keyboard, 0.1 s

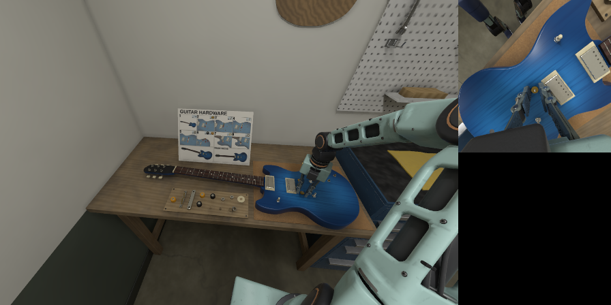R 333 614 425, -1 100 0, -83 0 56, 22. Base. Head 15 42. Camera 687, 0 67 74, 100 0 0

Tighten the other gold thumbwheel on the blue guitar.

-
